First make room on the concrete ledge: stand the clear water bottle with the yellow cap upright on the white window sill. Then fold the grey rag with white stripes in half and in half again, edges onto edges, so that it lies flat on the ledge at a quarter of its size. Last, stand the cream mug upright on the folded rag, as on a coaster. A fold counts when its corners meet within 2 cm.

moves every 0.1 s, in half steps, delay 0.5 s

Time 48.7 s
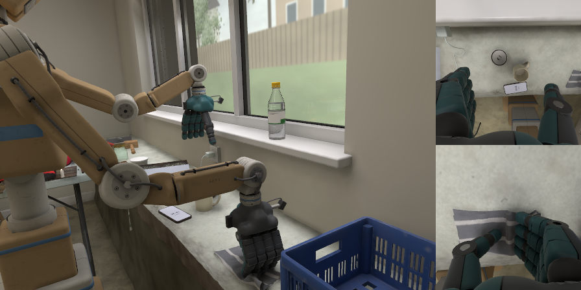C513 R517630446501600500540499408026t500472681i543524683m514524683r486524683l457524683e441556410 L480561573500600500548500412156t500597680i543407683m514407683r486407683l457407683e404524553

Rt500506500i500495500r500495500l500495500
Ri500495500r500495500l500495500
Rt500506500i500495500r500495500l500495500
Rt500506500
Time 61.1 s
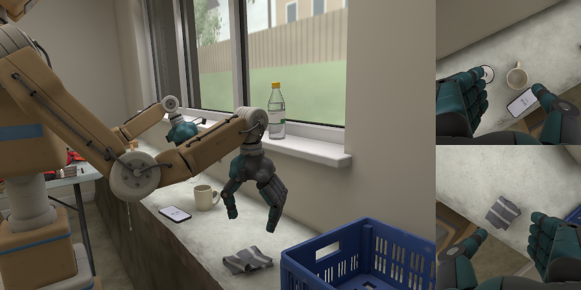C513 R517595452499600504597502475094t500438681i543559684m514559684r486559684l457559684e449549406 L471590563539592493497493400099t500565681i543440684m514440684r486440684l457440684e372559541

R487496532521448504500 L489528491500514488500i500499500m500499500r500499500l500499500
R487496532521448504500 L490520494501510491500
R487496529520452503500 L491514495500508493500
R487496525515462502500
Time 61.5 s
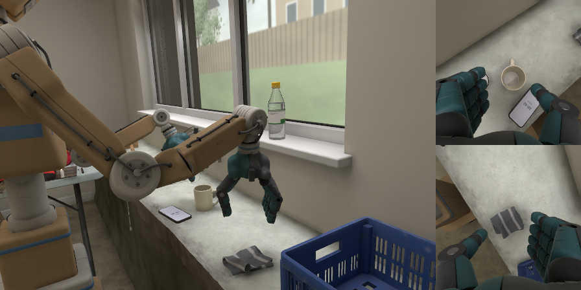C513 R515595458494599515599504512094t500438681i543559684m514559684r486559684l457559684e450549406 L468599559548587487481496402096t500563681i543441684m514441684r486441684l457441684e361565538

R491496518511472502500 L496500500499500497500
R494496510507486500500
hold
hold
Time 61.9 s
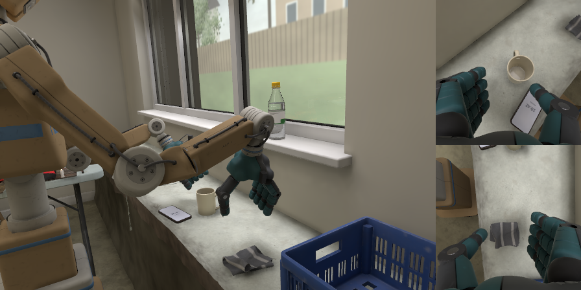C513 R512595465483595526587502550094t500438681i543559684m514559684r486559684l457559684e452546408 L467605557553583482472498404095t500562681i543441684m514441684r486441684l457441684e356567536

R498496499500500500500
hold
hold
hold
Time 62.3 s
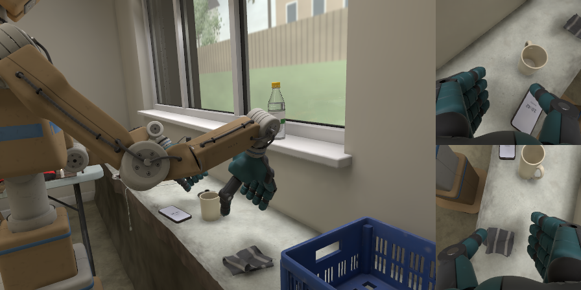C513 R511595469477593529576498565094t500438681i543559684m514559684r486559684l457559684e453546410 L466606557555582482471498404095t500562681i543441684m514441684r486441684l457441684e355567536

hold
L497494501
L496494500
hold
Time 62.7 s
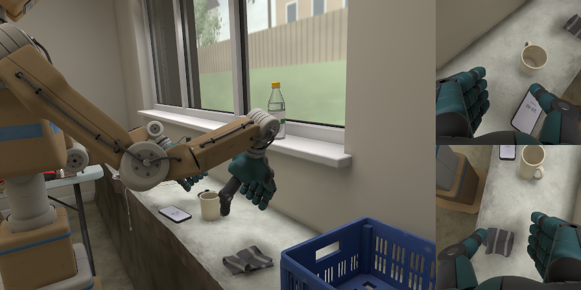C513 R511595469477593530576498565094t500438681i543559684m514559684r486559684l457559684e453545410 L466606557554582482471498404095t500562681i543441684m514441684r486441684l457441684e355567536

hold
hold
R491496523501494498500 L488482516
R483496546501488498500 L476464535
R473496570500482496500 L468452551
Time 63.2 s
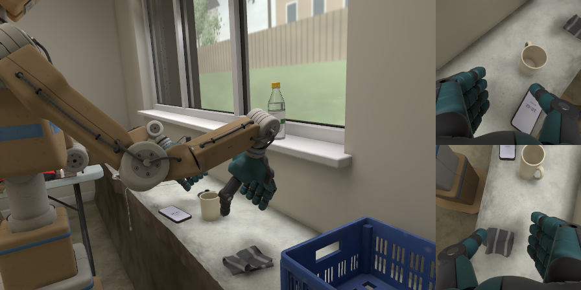C513 R511595469477593529576498565094t500438681i543559684m514559684r486559684l457559684e453545410 L466605557555582482471498404095t500562681i543441684m514441684r486441684l457441684e355567536

R468496586501476494500 L464448558
R467496595503474492500 L464444558
R465496598503472492500 L464444555
R466496597504472493500 L470454545
R466498597504474493500 L478466531
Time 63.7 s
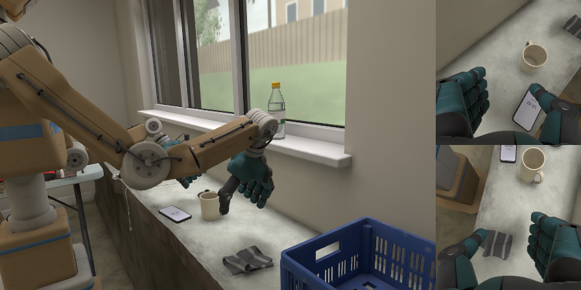C513 R508595477476593528571497571094t500438681i543559684m514559684r486559684l457559684e453546417 L462599563554582482471498404095t500562681i543441684m514441684r486441684l457441684e352566544

R468504590503478495500 L489482514
R468510586503480495500 L496492502
R471518574503488495500
R473526563502494497500 L499496497
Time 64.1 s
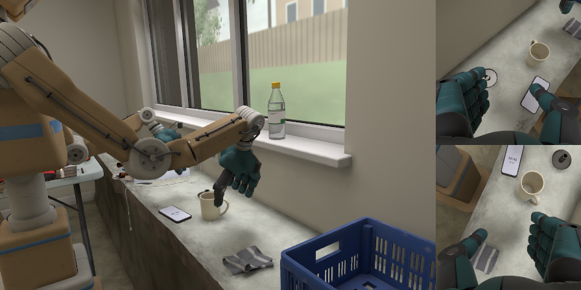C513 R501595499475594525554492584094t500438681i543559684m514559684r486559684l457559684e450545435 L455588575555582482471498404095t500562681i543441684m514441684r486441684l457441684e345561558

R479526546
R485520528
R492510509
hold
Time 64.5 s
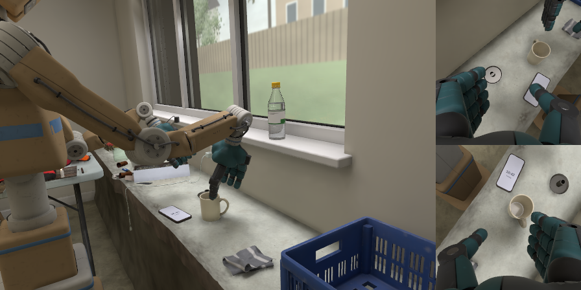C513 R495597517474594523541490590094t500438681i543559684m514559684r486559684l457559684e448540450 L454586578555582482471498404095t500562681i543441684m514441684r486441684l457441684e344560561

hold
hold
R498496499
hold
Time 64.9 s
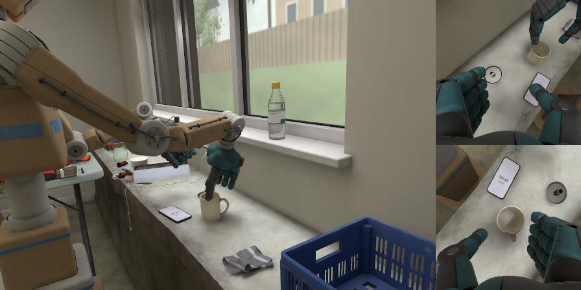C513 R491603526474594522540490591094t500438681i543559684m514559684r486559684l457559684e446538455 L454586578555582482471498404095t500562681i543441684m514441684r486441684l457441684e344560561

hold
hold
R491512499 L500496496
R485530505
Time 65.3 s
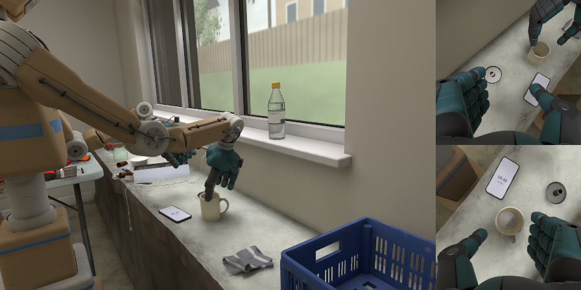C513 R492603526475594523540489591094t500438681i543559684m514559684r486559684l457559684e446538455 L454586578555582482471498404095t500562681i543441684m514441684r486441684l457441684e344560561

R481538507
R484536507
R484538507
R483538508
R484534507
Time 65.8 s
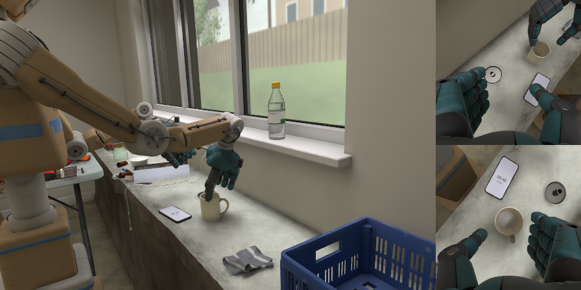C513 R490607527475594523540489591094t500438681i543559684m514559684r486559684l457559684e445538456 L454586577555582482471498404095t500562681i543441684m514441684r486441684l457441684e344560561

R485528502
R491512499
R495500497
hold
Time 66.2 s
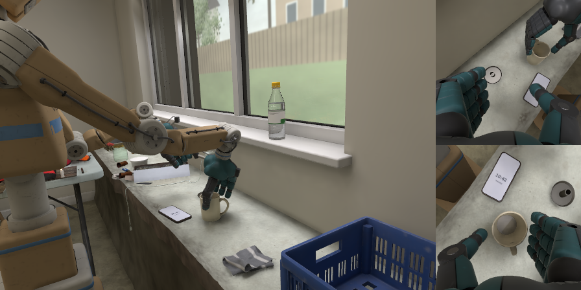C513 R488615530474594523540489591094t500438681i543559684m514559684r486559684l457559684e445536459 L454586577555582482471498404095t500562681i543441684m514441684r486441684l457441684e344560561

hold
Rt500505500i500495500m500495500r500495500l500495500
Rt500511500i500489500m500489500r500489500l500489500
Rt500511500i500489500m500489500r500489500l500489500
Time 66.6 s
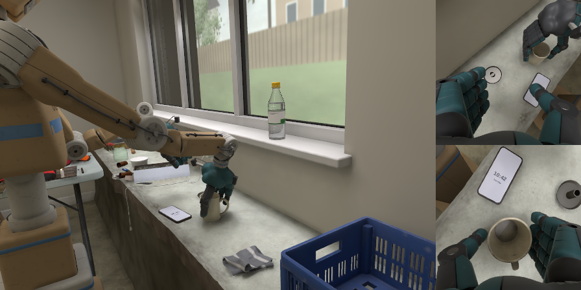C513 R486621531475594523540489591094t500438681i543559684m514559684r486559684l457559684e445535460 L454586577555582482471498404095t500562681i543441684m514441684r486441684l457441684e344560561

Rt500511500i500488500m500488500r500488500l500488500
Rt500511500i500490500m500490500r500490500l500490500
Rt500503499i500500499m500500499r500500499l500500499
Rt500511498i500499499m500500499r500499499l500499499
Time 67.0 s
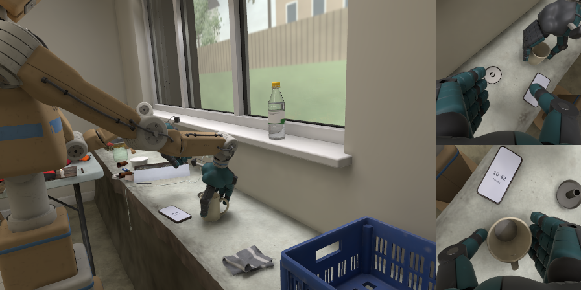C513 R486621531475594523540489591087t500442681i543555684m514555684r486555684l457555684e444535460 L454586577555582482471498404095t500562681i543441684m514441684r486441684l457441684e344560561

Rt500519497i500496499m500496499r500496499l500496499
Rt500519497i500494499m500493499r500493499l500494499
Rt500521497i500489499m500489499r500489499l500490499
Rm500488499r500488499l500489499
hold
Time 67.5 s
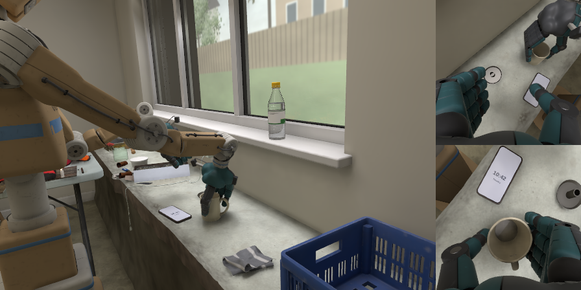C513 R486621531475594523540489591072t500449680i543547683m514547683r486547683l457547683e444535460 L454586577555582482471498404095t500562681i543441684m514441684r486441684l457441684e344560561

hold
R495474485
R495454474
R498442458
R503438446500502500500
R516452428499510502500
R528472414499514502500
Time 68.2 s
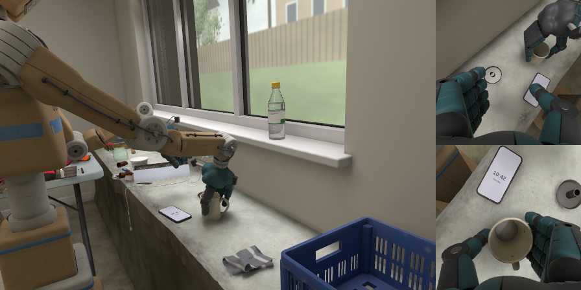C513 R486621531475594523540489591069t500450680i543546684m514546684r486546684l457546684e443537459 L454586577555582482471498404095t500562681i543441684m514441684r486441684l457441684e344560561

R536488404499516502500
R537492403499518502500
R537492403499520502500
R537492406499518502500
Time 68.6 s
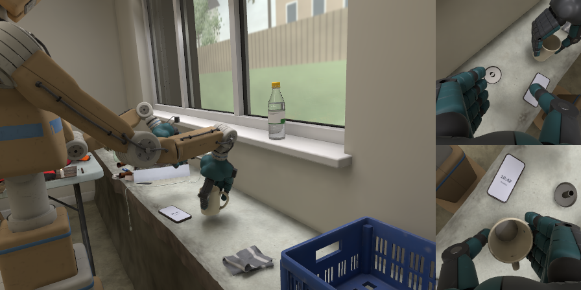C513 R487609521477594524542488590069t500450680i543545684m514546684r486545684l457545684e439547449 L454586577555582481471498404095t500562681i543441684m514441684r486441684l457441684e344560561

R537492406499518502500
R538492404500518500500 L498498499
R538492404500520500500
R537492406500518500500
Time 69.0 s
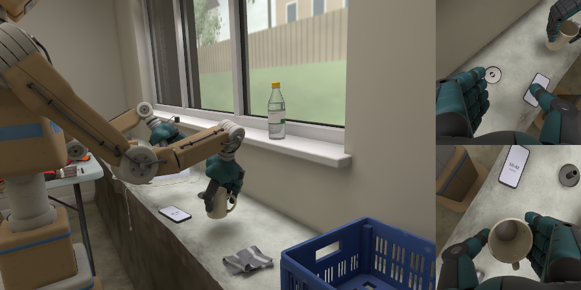C513 R494607501479594527554488583069t500450680i543545684m514546684r486545684l457545684e441553433 L454586577555582481471498404095t500562681i543441684m514441684r486441684l457441684e344560561

R537496410500516500500
R532500414500514500500
R529508424500510500500
R524514435498506499500
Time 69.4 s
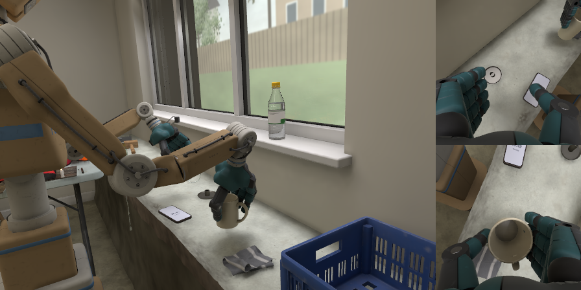C513 R503606481483594529565488575069t500450680i543545684m514546684r486545684l457545684e444554415 L454587577555582481471498404095t500562681i543441684m514441684r486441684l457441684e344560561

R520516449
R514512462
R506506478
hold
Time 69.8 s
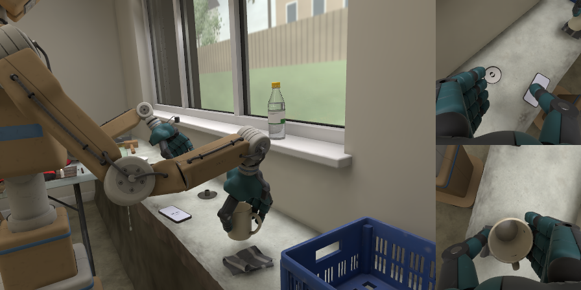C513 R511606462486594532574488567069t500450680i543545684m514546684r486545684l457545684e447551401 L454586577554582482471498404095t500562681i543441684m514441684r486441684l457441684e344560561

hold
hold
R494510499
R491524499
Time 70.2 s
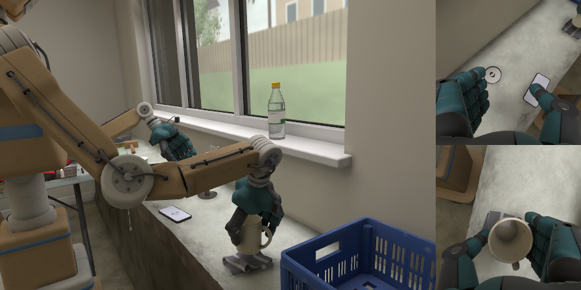C513 R515611451487594532575489565069t500450680i543545684m514546684r486545684l457545684e448549397 L454587577554582482471498404095t500562681i543441684m514441684r486441684l457441684e344560561

R491526499
R496518500
R497516498
R497512498
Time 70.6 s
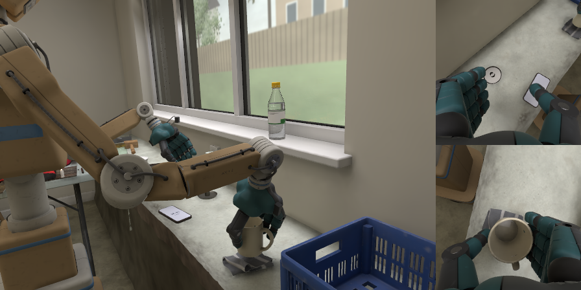C513 R515612451487594531575489566069t500450680i543545684m514546684r486545684l457545684e447549397 L454586577554582482471498404095t500562681i543441684m514441684r486441684l457441684e344560561

R496504500
R497498501
hold
hold
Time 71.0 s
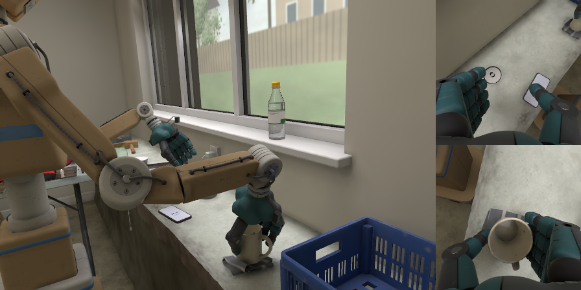C513 R514617451487594531575489565069t500450680i543545684m514546684r486545684l457545684e446551398 L454586577554582482471498404095t500562681i543441684m514441684r486441684l457441684e344560561

Rt500516498i500493499m500493499r500493499l500493499
Rt500506500i500498500m500498500r500497500l500498500
Rt500499500i500501500m500501500r500501500l500501500
Rt500499500i500501500m500501500r500501500l500501500
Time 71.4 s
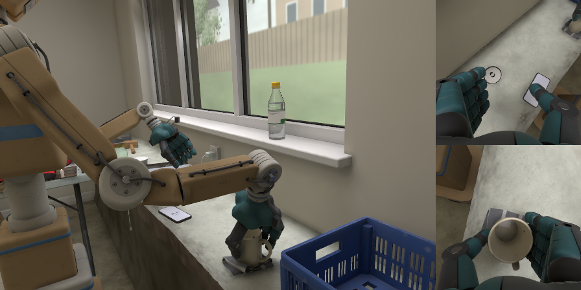C513 R514619451487594531575489565072t500449680i543547684m514547684r486547684l457547684e446551398 L454586577554582482471498404095t500562681i543441684m514441684r486441684l457441684e344560561

Rt500499500i500502500m500502500r500502500l500502500
Rt500498500i500502500m500502500r500502500l500502500
Rt500495500i500506500m500506500r500506500l500506500
Rt500488500i500511500m500513500r500511500l500511500
Rt500490500m500514500
Rt500493500m500508500
Rm500503500
Rt500499500m500501500
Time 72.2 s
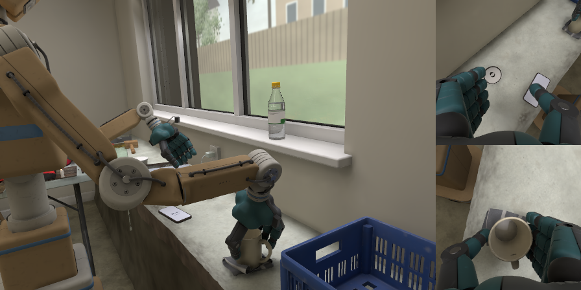C513 R514619451487594531575489565079t500446680i543551684m514551684r486551684l457551684e446551398 L454586577554582482471498404095t500562681i543441684m514441684r486441684l457441684e344560561

hold
hold
R500478493
R504458486
